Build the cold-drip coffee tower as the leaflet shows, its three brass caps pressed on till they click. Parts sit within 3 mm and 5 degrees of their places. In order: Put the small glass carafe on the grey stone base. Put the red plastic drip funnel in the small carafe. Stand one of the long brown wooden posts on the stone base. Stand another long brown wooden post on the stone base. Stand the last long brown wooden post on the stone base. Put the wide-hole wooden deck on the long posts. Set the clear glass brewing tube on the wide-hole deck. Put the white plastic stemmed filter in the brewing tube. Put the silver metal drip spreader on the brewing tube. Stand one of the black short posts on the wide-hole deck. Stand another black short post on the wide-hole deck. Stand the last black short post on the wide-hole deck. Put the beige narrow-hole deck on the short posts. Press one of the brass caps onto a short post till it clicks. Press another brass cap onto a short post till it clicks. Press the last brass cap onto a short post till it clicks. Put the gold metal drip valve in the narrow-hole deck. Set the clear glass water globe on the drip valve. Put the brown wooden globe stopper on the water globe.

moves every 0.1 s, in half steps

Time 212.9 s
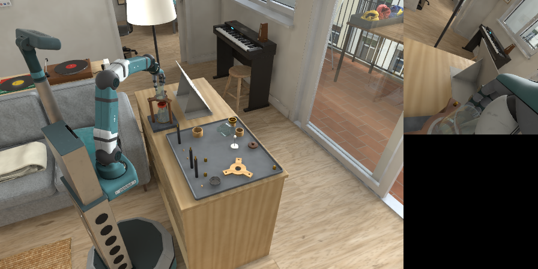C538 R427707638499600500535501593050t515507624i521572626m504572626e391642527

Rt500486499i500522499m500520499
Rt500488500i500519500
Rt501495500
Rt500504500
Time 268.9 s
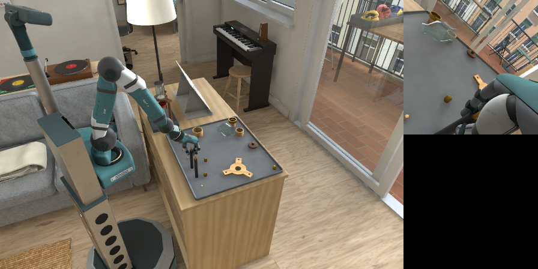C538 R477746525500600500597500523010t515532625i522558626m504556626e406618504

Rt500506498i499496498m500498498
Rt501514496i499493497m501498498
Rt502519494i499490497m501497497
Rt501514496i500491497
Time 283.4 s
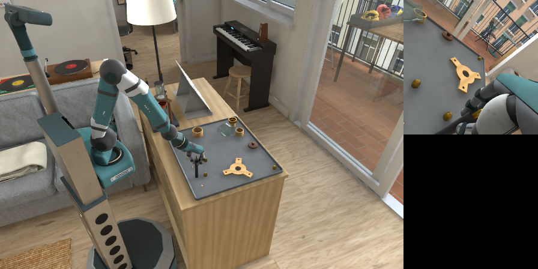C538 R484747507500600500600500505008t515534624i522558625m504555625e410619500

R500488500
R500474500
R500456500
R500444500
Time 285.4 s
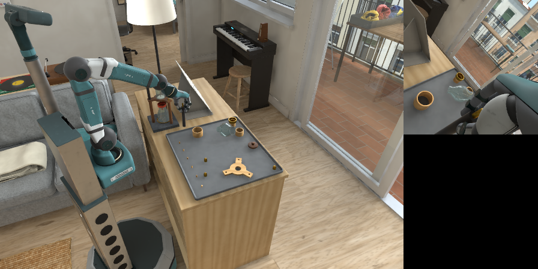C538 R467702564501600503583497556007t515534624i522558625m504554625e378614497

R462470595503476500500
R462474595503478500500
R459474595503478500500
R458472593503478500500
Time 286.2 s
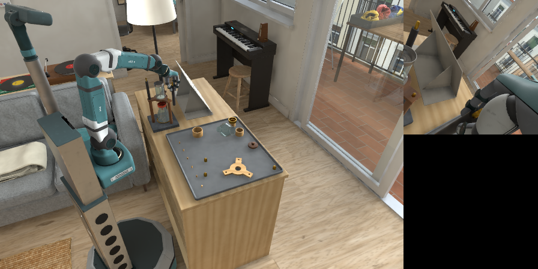C538 R451690599500600505562496578007t515534624i522558625m504554625e385614503

R455472593503482500500
R455476593503484500500
R459484587503486500500
R463496577503488500500
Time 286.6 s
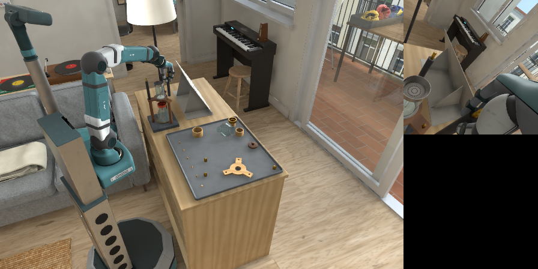C538 R444686617499600506553496584007t515534624i522558625m504554625e389615511

R474514560503490500500
R483530541
R489534522500496500500
R494528509
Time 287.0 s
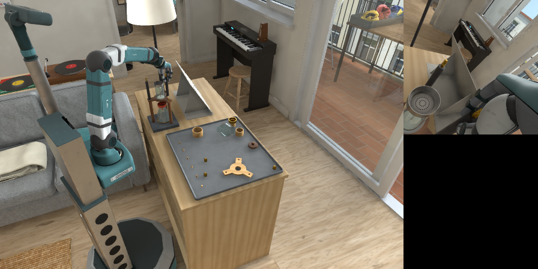C538 R441691625499600506550496587007t515534624i522558625m504554625e391617518

R497514502
R497506500
hold
hold
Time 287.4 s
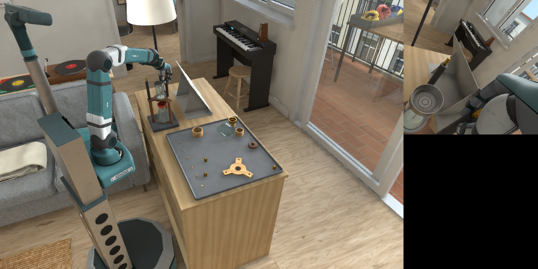C538 R440692625499600506550495587007t515534624i522558625m504554625e391617519

R501504502502498499500
R501508502500496497500
R500512500498494497500
R500510500
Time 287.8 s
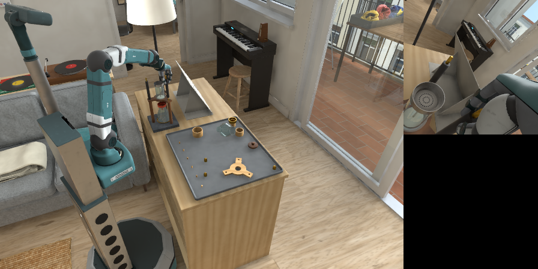C538 R440694625501600505547495588007t515534624i522558625m504554625e392617519

R500506500499498498500
hold
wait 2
R500502500
R500504500
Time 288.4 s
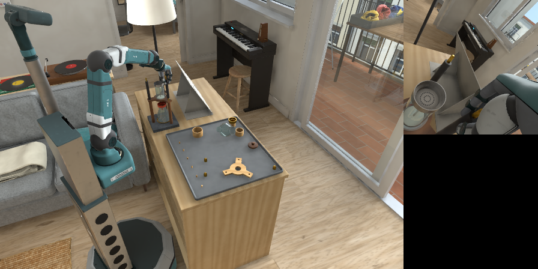C538 R440695625501600505547495588007t515534624i522558625m504554625e392617520

R500508500
R500508497i499486495m501496498
R500508497
R499508498
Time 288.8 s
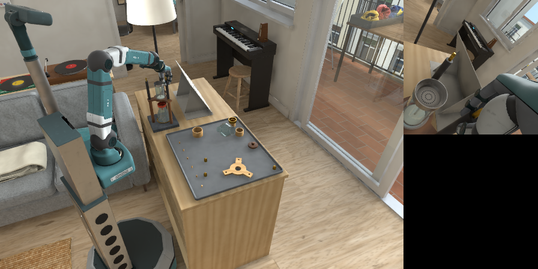C538 R440696625501600505547495588007t515534624i522558626m504554625e392617520

R500508500
R500508500
R500508500
R500506500
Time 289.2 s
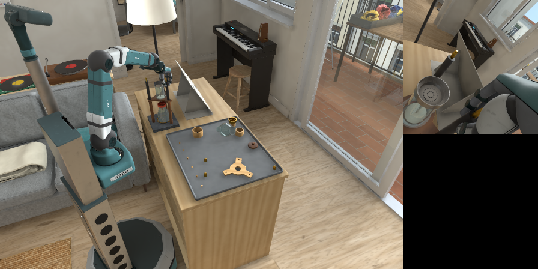C538 R440698625501600505547495588007t515534624i523558626m504554625e392617520

R501504502
hold
hold
hold
Rt501509498i499493498m500497499
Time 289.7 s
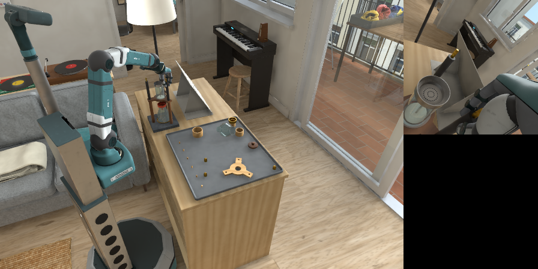C538 R440699625501600505547495588007t515534624i523558626m504554625e392617521

Rt501500500i500499500m500499500
Rt500498500i500502500m500502500
Rt500496500i500504500m500504500
Rt500490499i500511499m500513499
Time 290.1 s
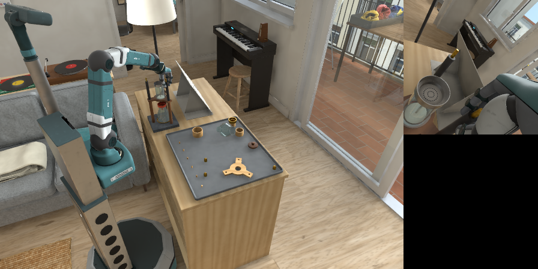C538 R440699625501600505547495588014t515530624i523561626m504557626e392617521

Rt500487499i500514499m500521500
Rt500493500i499510500m500514500
Ri499504500m500506500
Ri499500500m500499500
Ri499499500
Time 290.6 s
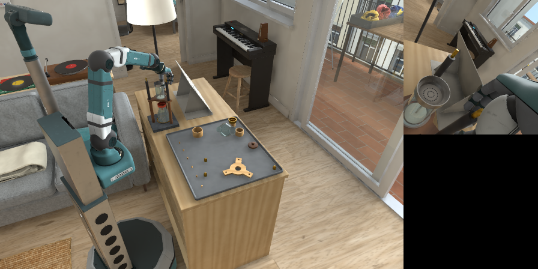C538 R440699625501600505547495588035t515522624i522572625m504572625e392617521

hold
hold
R500486500
R500472500
R501456502
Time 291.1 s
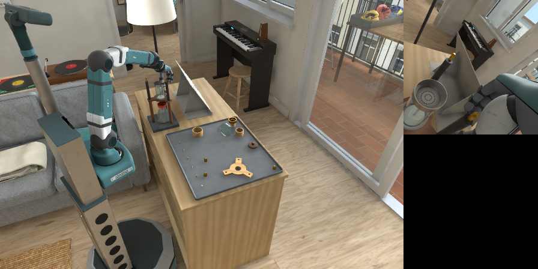C538 R440695625501600505547495588035t515522624i521571625m504572625e392617520

R501446502
R503430498
R508426490
R529444468498508501500
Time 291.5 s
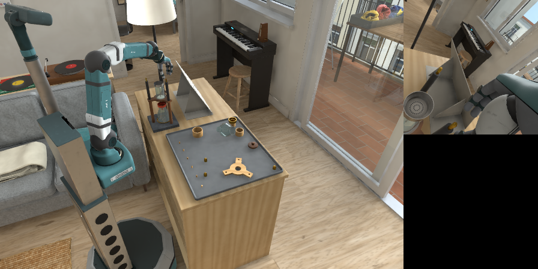C538 R442681624502600505547495588035t515522624i521571625m504572625e390616517

R553472446498514501500
R570492432499518498500
R572502428499518498500
R572508425497520500500
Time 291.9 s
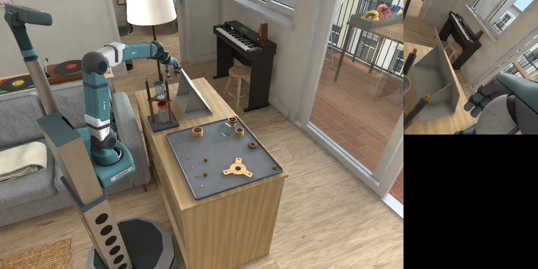C538 R455680610502600504558495581035t515522624i521571625m504572625e390615511

R574512424497520500500
R577518425497522500500
R575524426499522498500
R574530429499520498500
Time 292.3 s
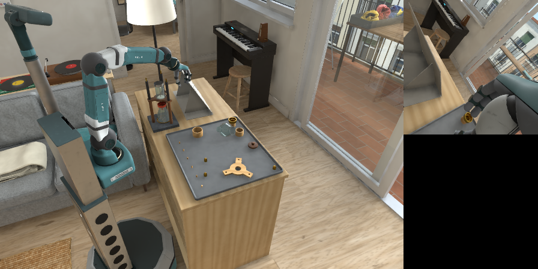C538 R469684596502600503570496572035t515522624i521571625m504572625e390615508

R576536430499520498500i500501500
R576540430497520500500
R571542431498520501500t500499500m500501500
R568544430500520500500
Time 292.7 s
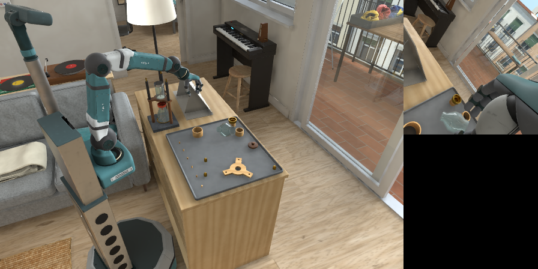C538 R483692582502600502579497561036t515522624i521572625m504572626e393615508

R567546431499520498500
R567550431499518498500
R565552433499518498500t500499500i500501500m500501500
R565552435500518500500
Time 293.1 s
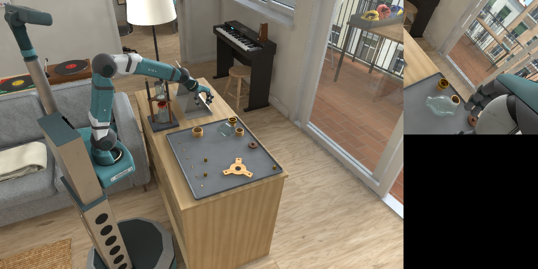C538 R496702569503600502587497550037t515521624i521573625m504573626e400616509

R563550437500518500500
R563550437499518498500
R563550434499516498500t500499500i500501500m500501500
R563550434499516498500
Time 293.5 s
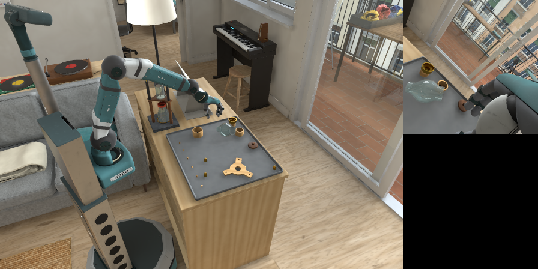C538 R508713556503600501592497539039t515520624i521574626m504574626e409619511

R563550437500516500500
R563550437502516499500
R563552434500516497500
R563552434499516498500
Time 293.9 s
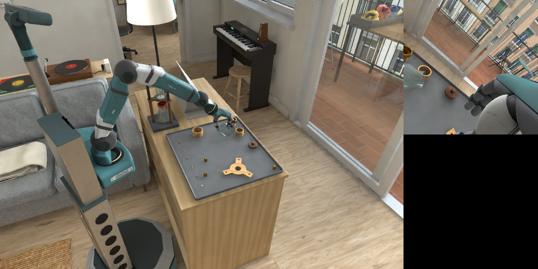C538 R521723544503600501596497528039t515520624i521574626m504574626e420624510

R563552434500514500500
R563552434499514498500
R562554432499514498500
R562554432499514498500
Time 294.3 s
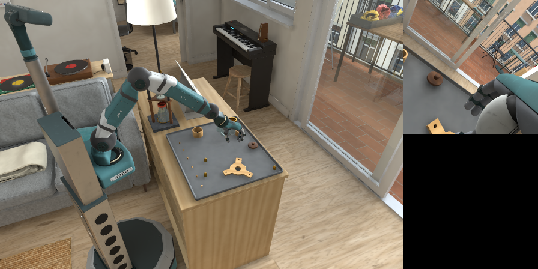C538 R534734531503600501598497518039t515520624i521574626m504574626e432631508

R561556438500512500500
R555566447499510498500
R545576456500508497500
R531580471500506497500
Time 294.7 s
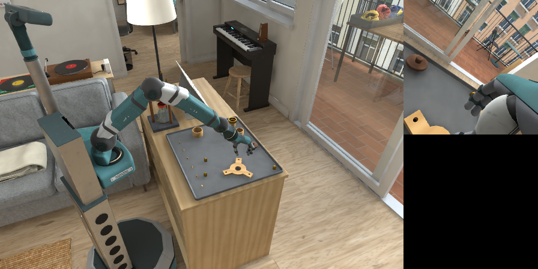C538 R545748521503600500599497511040t515520624i521574626m504574626e444642506

R517578486
R505570494
R499558496
R499542498
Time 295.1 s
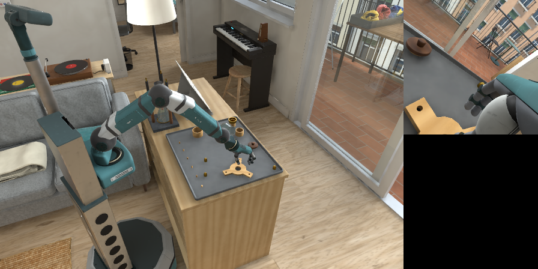C538 R546762519504600500599496511039t515520624i521574626m504574626e451650506

R500530500500500500500
R500516500
hold
hold
hold
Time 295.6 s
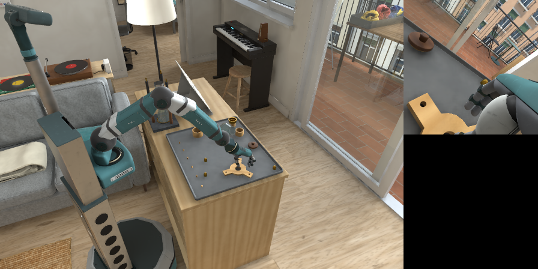C538 R546765519503600500599497511039t515520624i521574626m504574626e452652506

R500506500
R501514502
R501518502
R501520502
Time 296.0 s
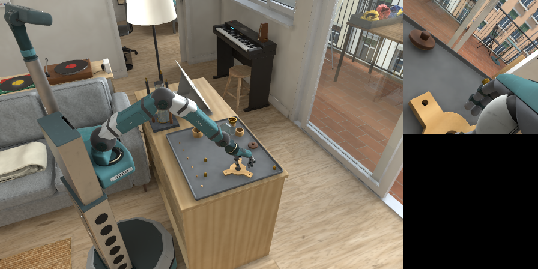C538 R546767519503600500599497511039t515520624i521574626m504574626e453654506

R500516500
R499514498
R499508498
hold
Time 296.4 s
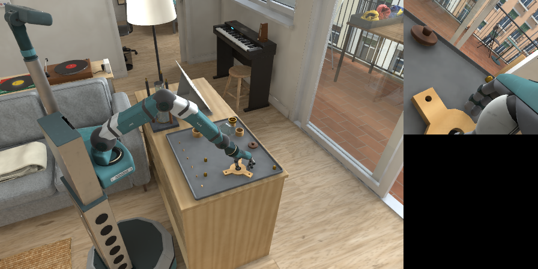C538 R546770519503600500599497511039t515520624i521574626m504574626e454656506

hold
Rt500505500i500494500m500494500
hold
Rt500505500m500494500
Rt500504500i500494500m500494500
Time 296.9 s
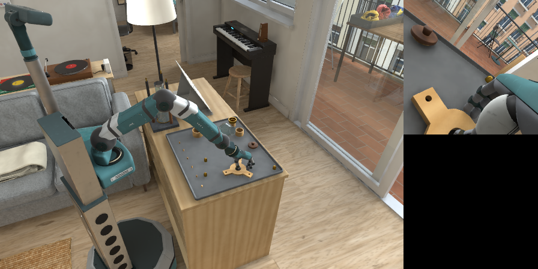C538 R546770519503600500599497511030t515524624i521569626m504569626e454656506

Rt500504500i500494500m500494500
Rt500504500i500494500m500494500
Rt500499500m500499500
Rt501507498i500496498m500498498
Rt501514496i499492497m500496497
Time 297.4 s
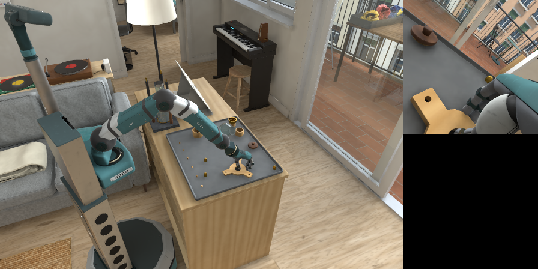C538 R546770519503600500599497511023t515526624i521563625m504564625e454656506

Rt502520494i499489496m500494497
hold
R500500500
Rt501517495
